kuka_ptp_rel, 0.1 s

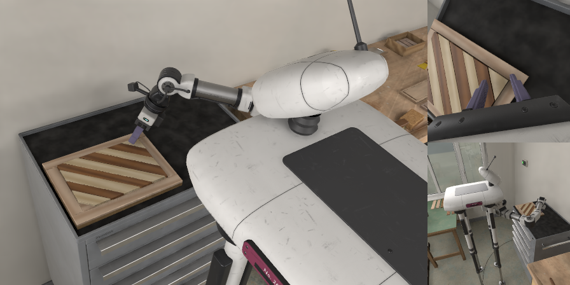R joints 63 92 -83 114 -79 71 6, 727 35 53, 18 38 -91, 71 -69 -15, 48. Torso joints 680. Base. Camera -195 521 978, 56 -49 -67, -57 -81 12

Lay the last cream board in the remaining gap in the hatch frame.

PTP_REL {A1 1.26, A2 1.59, A3 1.96, A4 1.52, A5 0.23, A6 0.99, A7 1.67}
GRIP(82.8)
SET_torso({t1 3.2})
